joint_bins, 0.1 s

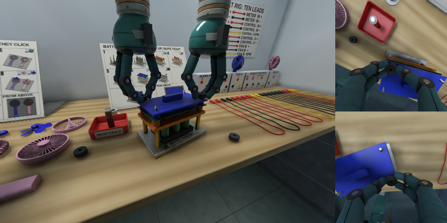R joints 100 58 -70 108 -87 90 -32, 467 -127 124, 0 1 -100, 23 -97 -1, 15, tips 0 -18 145, 12 15 146, -12 14 146. L joints 102 41 -67 99 -91 95 32, 464 25 124, 0 0 -100, 67 -75 0, 15, tips 0 18 145, 12 -14 146, -12 -15 146. Torso joints 432. Head -6 25. Camera 195 -9 201, 90 -9 -42, -10 -99 0

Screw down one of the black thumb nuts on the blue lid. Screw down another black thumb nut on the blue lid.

132 128 123 128 130 127 173 2 128 128 128 128 128 128 128 128 128 128 128 128 129 128 128 81 2 128 128 128 128 128 128 128 128 128 128 128 128
